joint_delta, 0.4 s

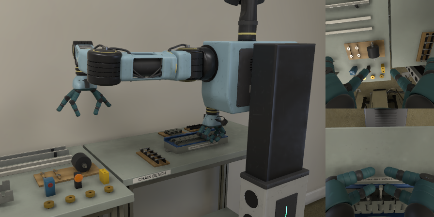R joints 58 36 -92 125 56 -88 1, 293 -68 27, -1 0 -100, 0 100 0, 14, tips 19 -15 109, 19 15 109, -19 15 109, -19 -16 109. L joints 89 96 -82 109 -88 96 -83, 372 474 221, 0 0 -100, -11 -99 0, 112, tips 19 92 115, 19 -92 115, -19 -32 131, -19 31 132. Torso joints 766. Base. Camera -739 828 483, 83 -51 -22, -52 -85 1

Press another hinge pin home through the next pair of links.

R492501493519488494518499t500501500i500500500m500499500r500501500 Lt500500500i500500500m500500500r500500500
